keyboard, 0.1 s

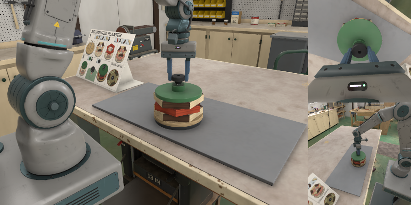R 75 255 774, 0 100 1, -98 0 22, 45. Base. Camera 426, -1 41 91, 100 4 0

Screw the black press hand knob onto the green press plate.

> e13 x10
